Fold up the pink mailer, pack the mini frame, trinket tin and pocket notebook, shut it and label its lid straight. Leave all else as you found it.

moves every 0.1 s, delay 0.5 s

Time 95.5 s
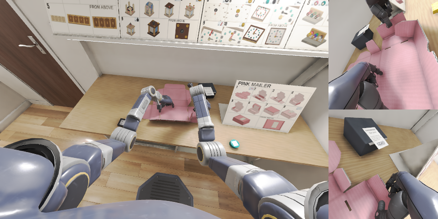C553 R559662366485599495592516535013t517528606i517569608m506544574r490540566l479539560e545620281 L503671376502600502408502462067t517510622i516402626m506456574r490460566l479460559e454620295

Rt501506499m500500497r500500497
Rt501505499i501494499m500500497r500500497l500500498 Li501507502
Rt500505499i501494499m500500497r500500497l500500498
Rt500505498i501493498m500500497l500500498
R497500500t500506497i501492497m500501498r499501498l500501498
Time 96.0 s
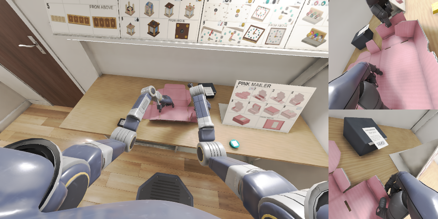C553 R559662366485599495592516535000t518536603i519559604m506544569r490540562l479540556e545620281 L504671376501600502408502462066t516510622i515402625m506456574r490460566l479460559e454620295

R489498500502500494500t500507497i502491497m500501498 Li501506501
R480497500504500488500l500501499
R478500501506499485500i502490496r500501499l500501499 Li501505501
R481502501506499486500t499509495
R490497500502499495500r500502499
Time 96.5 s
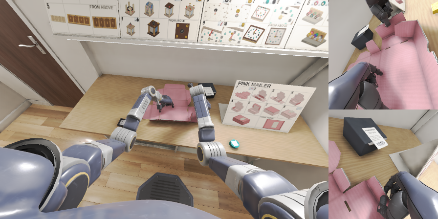C553 R559662366485599495593515535000t519539604i519557605m506544564r490541558l479540552e545620281 L504671376502600502408502462066t516510622i515402626m506456574r490460566l479460559e454620295

R498489500499499503500t498510493
R501483500497499509500
R499480500496499511500 Li501505501
R494480501497499508500
R488483501
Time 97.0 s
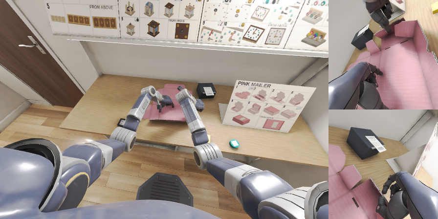C553 R552661366505600502594495535000t521537607i520558607m506545563r490543556l478542551e541621279 L504671376501600502408502462066t516510622i515402626m506456574r490460566l479460559e454620295

R481487501500499499500
R475491502501499496500
R471495503502499496500
R473498503502499497500t498508495i500492496
R492499501t499503498i499497499
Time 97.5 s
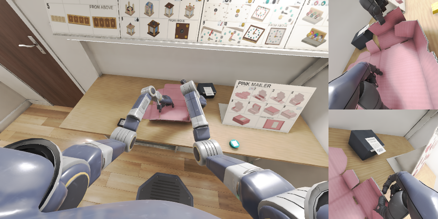C553 R549652366493600498593507535000t520537606i521557607m506545563r490543556l478542551e540618282 L503671376501600502408502462066t516510622i515402626m506456574r490460566l479460559e453620295

R513497500t500499500i500501501
R523497499500500500500t500498500i500503501
R523497498500500500500t500496501i500504500
R514498498t500495500i501505500m500500501 Li501506501
Rt498487500i499512500m500499505r500499502l500499501
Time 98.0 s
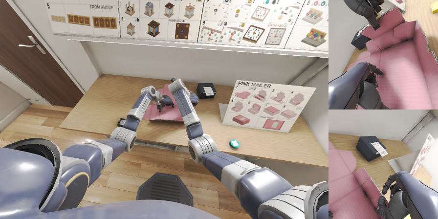C553 R539649367500600500594500535000t520536606i520557606m506545563r490543556l478542551e536616284 L504671376501600502408502462066t517510623i515402626m506456574r490460566l479460559e454619295

R500500500t497486500i498514500m500500506r500498506l501498505
Rt497489501i497511500m500500506r500499504l500499504
Rt498495500m500500506r500497504l500499502 Li501507502
Ri498501500m500499505r500498504l501498503
R501500500i499500500
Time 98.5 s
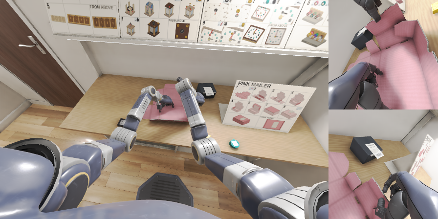C553 R547648367500600500594500535011t520529607i520565607m506544565r490543556l478541551e539617283 L504671376501600502408502462066t517510622i516402625m506456574r490460566l479460559e454619295

hold
Rr500501501l500500501
Rr500501501 Li501506501
Rr500501501l500501501 Li501505501
Rr500500501
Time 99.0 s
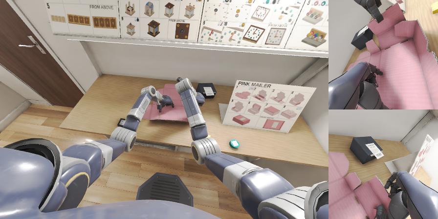C553 R548648367500600500594500535026t517518607i516576607m506543574r490539564l479538557e539617283 L504671376501600502408502462066t517510622i516402626m506456574r490460566l479460559e454619295

Rr500500501l500501501
R505493499500492500500t499494505i499507507 L499505496
R513480498500479500500t498494505 L498497498498499501500i501505501
R511478497500470500500t499494505i499506507 L496487499499497501500t502497501
R499486496500465500500t499494508i499504506 L494478500500495500500t499500501i500504501
R488495495500464500500t500495508i500505509 L490475498500493499500t497500501i499495499
R482499496500463500500t502494509i500505507 L484474496501490499500t497501500i499492498
R481501497500463500500t501496506i501505505 L481475494501489499500t498498501i499495499
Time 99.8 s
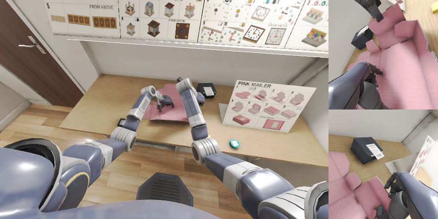C554 R549646367500600500590500544032t516515610i516581612m506543574r490540566l479539559e542619280 L504671375501600501408502462065t517509623i516402626m506456574r490460566l479460559e454619295

R481502498501463500500t502495504i501504502 L480475494500488499500
R482502498501464500500t501495502i500505501 L480477492500486499500t500494501i500504501
R482502498500464501500t501493500i500504500 L481481487501484499500t500488502i500511502m500500498r500500498l500500499
R481502498500463501500t498493500i500505500 L484488480501482499500t500497500i500502500m500500501r499500500l500501500
R481501497500463500500t498494500i500505500 L487497474501480499500t500499499i500500499m500500501
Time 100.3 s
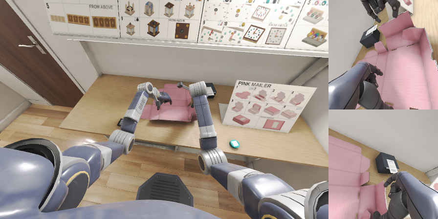C554 R545641365500600499542501591046t516505622i515590624m506543574r490540566l479539559e548625272 L497659375502600502414503450065t516509624i515400625m506456574r490460566l479460559e451623290

R482502497500463500500t498493499i500506499 L489502470501479500500i500499499r500500501
R482506497500463500500i500504499 L490504469500479500500t500498499i500502499
R483515497500467501500t500495499i500504499 L492508471500481499500t500496500i500503500
R485529497500474501500 L493513475501483499500t500496498i500504499
R490542497500483500500 L495519482501488500500t500496500i500502500
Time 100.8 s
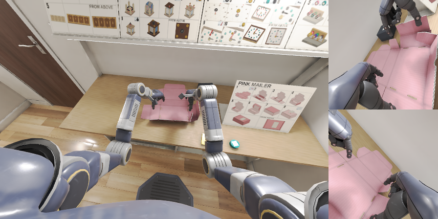C554 R535642364500600500473500596061t516495625i515599625m506543574r490540566l479539559e552625272 L487650367503600505433506426054t515500625i515406627m506456574r490460566l479461559e449630276

R496549498500493500500 L498526491500494500500t500490501i500510501m500500498r500499498l500499499
R500540499 L500523496t500499500i500501500m500501500r500499500l500499500
R501519499 L500511498t497502499i500499498
Lm500500501r500500501l500500501
hold
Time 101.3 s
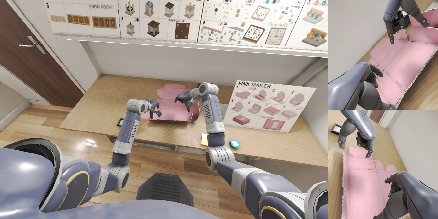C554 R526652363500600500423500564071t515488623i515604624m506543574r490540566l479539559e554623276 L482655353503600507464508407048t516496624i515410625m506456574r490460566l479461560e448635256

hold
hold
R500510499 L499507500
R500520499 L499515499
R500520499 L499518498
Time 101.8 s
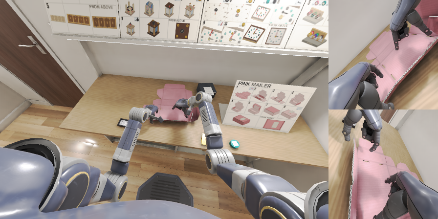C554 R525665363500600500421500562071t515488623i515604624m506543574r490540566l479539559e554624274 L482662351503600507467507406046t513495623i515412624m506457574r490459566l478460560e447635253

R500514499 L500516500
R500507498 L499509510501498500500
L498501522501496500500
Rt500502501 L499497528500494500500
R501507498i500502499 L501495528500492501500
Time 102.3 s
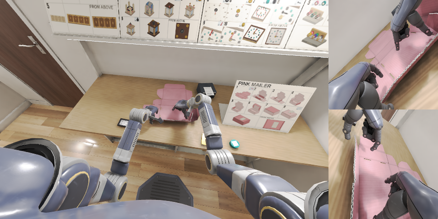C554 R525671363500600499422500562071t515488623i515604624m506543574r490540566l479539559e554625273 L482666351502600507467507406047t513495623i515411624m506457574r490459566l478461560e447635251

Ri500503499 L504495526500489501500t501500500
Rt500503501 L507495524500487500500
Rt500504501 L513495519500485500500
Ri500503499 L519496514500483500500
Rt500504501 L522498506500482500500t500500499
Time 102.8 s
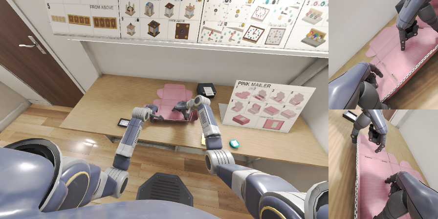C553 R525672364500600500422500562072t515486622i515604624m506543574r490540566l479539559e554625274 L481669362502600508474508404047t512496623i515411624m506457574r490459566l478461560e449634262

L523499497500483500500
Rt500505502 L522501488501487500500
L518502485501492500500
Ri500502499 L504497497500494500500
Ri501502499 L489487513499495500500t503499498i500502497
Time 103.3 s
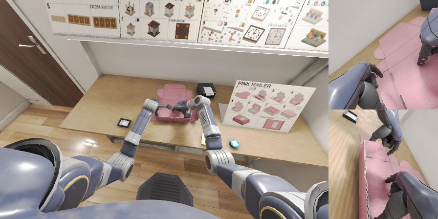C553 R525672364500600500422500562073t515486622i515606624m506543574r490540566l479539559e554625274 L488667372500600507501507400047t513496623i515411624m506457574r490459566l478461560e454631273

L483474517498493500500t503497501i500503500
L483465515497489499500t502492501i500508500m500500498r500500498l501500498
Rt500505502 L480471521494483498500t501485499i501514498m500500497r500500497l501500497
Rt500506502 L475486528492478496500t501486497i501513497m500500497r500500497
Ri500504499 L473505532491476495500t500507497i500494495m500500502r500500502l500500502
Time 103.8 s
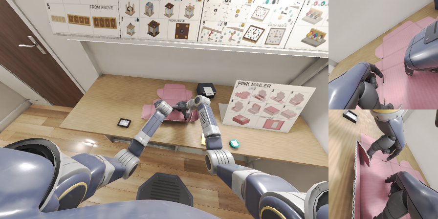C553 R525672364500600500422500562072t515487623i515605624m506543574r490540566l479539559e553625274 L494666370498600508521508403046t513495622i515411624m506457574r490459566l478461560e458630276

L474521530490478495500t500507493i500497487
L482534520493485496500t500501486i500501488
Ri500503499 L491540510498493498500t501492488i501507492
L496527503500498500500t500494493i500501498
L499509500t500498498i500502500
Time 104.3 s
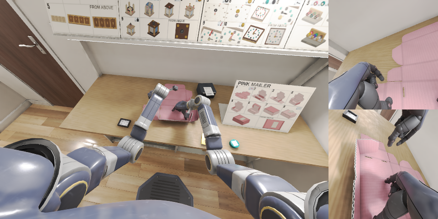C553 R525672364500600500422500562072t515487623i516605624m506543574r490540566l479539559e553625274 L483654382502600497549497413024t516480621i516427620m506456571r490460563l479461557e463620293

Rt499506502
Ri499501500 Lt500496499i501506499m500500498r500500498l500500498
Lt500499500i500501500m500500499r500501500l500501500
Lt501495499i501505498m500500499r500500499l500500499
Ri500501500 L500501500t501500500i500498500m500500501r500500501l500500501
